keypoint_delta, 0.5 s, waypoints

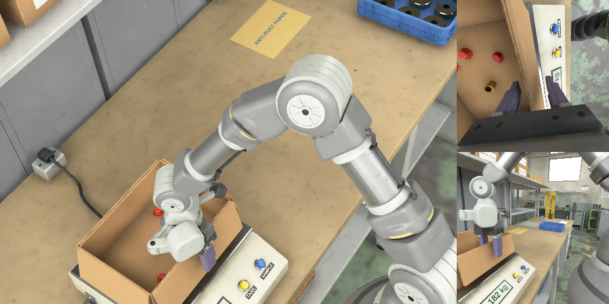R -151 1236 693, 8 100 -6, 81 -10 -58, 52. Camera 1389, -6 79 61, 100 7 0

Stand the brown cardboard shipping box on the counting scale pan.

R497439501499500501499500501
